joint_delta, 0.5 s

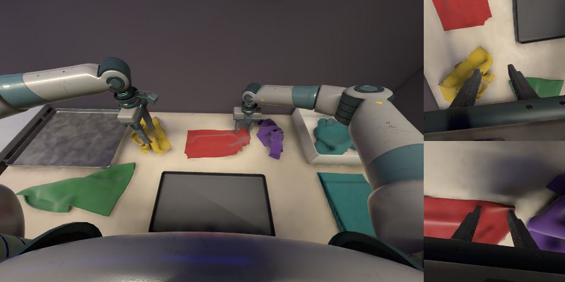R joints 77 27 -102 83 -100 71 -121, 652 -150 14, 0 0 -100, 0 -100 0, 58. L joints 83 55 -87 125 85 -90 -21, 493 270 187, 0 0 -100, -100 0 0, 60. Torso joints 768. Base. Camera 128 3 681, 56 2 -83, 3 -100 0

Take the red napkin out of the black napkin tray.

R499514500505500498491509 B500500500
